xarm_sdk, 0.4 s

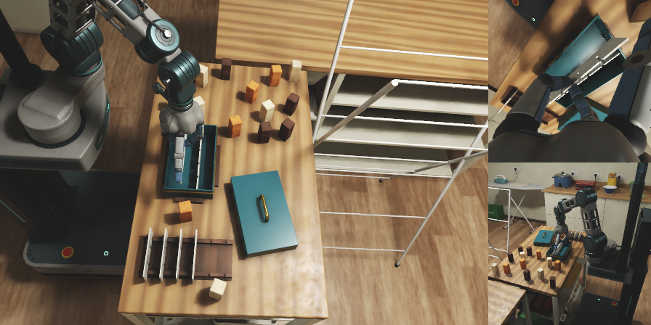R 410 -39 123, 0 -7 -100, 100 -1 0, 0, tips 0 -9 158, 127 0 135, 0 8 157, -127 0 135. Base. Camera 492 -594 1011, 9 49 -87, 100 0 10
arm.set_servo_cartesian([410.1, -38.5, 123.2, -179.9, 4.1, 89.2])
arm.set_gripper_position(0)
arm.move_thumb(0.0, -8.9, 157.8)
arm.move_index(127.0, 0.0, 135.2)
arm.move_middle(0.0, 7.9, 156.6)
arm.move_ring(-126.5, 0.0, 135.5)
base.move(0.0, 0.0, 0.0)

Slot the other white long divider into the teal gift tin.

arm.set_servo_cartesian([411.0, -40.9, 118.5, -177.1, 4.2, 89.4])
arm.set_gripper_position(2)
arm.move_thumb(0.0, 0.0, 153.1)
arm.move_index(127.3, 0.0, 134.8)
arm.move_middle(0.0, -4.7, 149.6)
arm.move_ring(-126.3, 0.0, 134.8)
